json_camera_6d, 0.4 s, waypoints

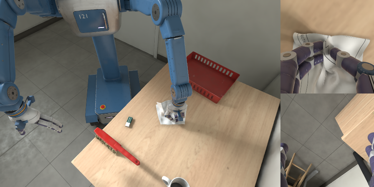R -406 149 650, 2 62 78, 99 -11 6, 126, tips 0 -75 146, 12 74 147, -12 74 147. L 180 132 854, 3 62 78, -100 5 1, 7, tips 0 12 146, 12 -12 147, -12 -12 147. Camera 799, -2 -61 -80
{"right": {"position": [-0.406, 0.149, 0.650], "rotation": [-0.127, -0.773, 0.621, 0.992, -0.113, 0.062], "gripper": 0.126, "thumb": [0.000, -0.075, 0.146], "index": [0.012, 0.074, 0.147], "middle": [-0.012, 0.074, 0.147]}, "left": {"position": [0.180, 0.132, 0.854], "rotation": [0.035, 0.783, -0.621, -0.999, 0.049, 0.006], "gripper": 0.007, "thumb": [0.000, 0.012, 0.146], "index": [0.012, -0.012, 0.147], "middle": [-0.012, -0.012, 0.147]}}

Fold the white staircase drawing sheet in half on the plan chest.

{"right": {"position": [-0.406, 0.149, 0.650], "rotation": [-0.127, -0.773, 0.622, 0.992, -0.113, 0.062], "gripper": 0.126, "thumb": [0.000, -0.075, 0.146], "index": [0.012, 0.074, 0.147], "middle": [-0.012, 0.074, 0.147]}, "left": {"position": [0.180, 0.131, 0.853], "rotation": [0.034, 0.783, -0.621, -0.999, 0.048, 0.006], "gripper": 0.000, "thumb": [0.000, 0.003, 0.145], "index": [0.012, -0.004, 0.147], "middle": [-0.012, -0.002, 0.147]}}
